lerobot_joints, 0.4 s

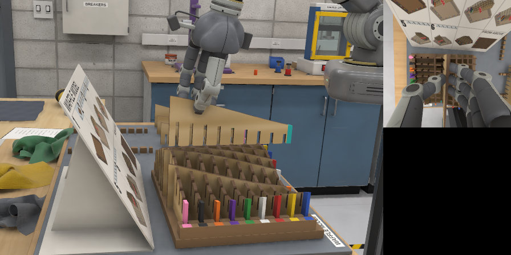R joints -23 42 50 91 -70 74 134, 440 493 242, 22 -2 -97, 39 -92 10, 0, tips 0 -13 175, 30 10 178, 0 10 178, -30 10 178. Torso joints 863. Base. Camera 275 1353 428, 19 -94 -27, -98 -21 5
{"j1.pos": -23.2, "j2.pos": 42.0, "j3.pos": 49.7, "j4.pos": 91.2, "j5.pos": -70.0, "j6.pos": 74.3, "j7.pos": 134.1, "grip.pos": 0, "thumb_x.pos": 0.0, "thumb_y.pos": -13.1, "thumb_z.pos": 175.3, "index_x.pos": 30.3, "index_y.pos": 9.5, "index_z.pos": 177.8, "middle_x.pos": 0.0, "middle_y.pos": 9.9, "middle_z.pos": 177.6, "ring_x.pos": -30.3, "ring_y.pos": 10.2, "ring_z.pos": 177.7, "t1.pos": 863.0, "forward.pos": 0.0, "left.pos": 0.0, "turn_left.pos": 0.0}

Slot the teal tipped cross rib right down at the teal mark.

{"j1.pos": -24.8, "j2.pos": 43.4, "j3.pos": 48.8, "j4.pos": 90.5, "j5.pos": -70.7, "j6.pos": 73.3, "j7.pos": 135.7, "grip.pos": 0, "thumb_x.pos": 0.0, "thumb_y.pos": 14.4, "thumb_z.pos": 159.6, "index_x.pos": 30.3, "index_y.pos": -4.9, "index_z.pos": 171.6, "middle_x.pos": 0.0, "middle_y.pos": -4.1, "middle_z.pos": 171.7, "ring_x.pos": -30.3, "ring_y.pos": -4.2, "ring_z.pos": 171.6, "t1.pos": 863.0, "forward.pos": 0.0, "left.pos": 0.0, "turn_left.pos": 0.0}
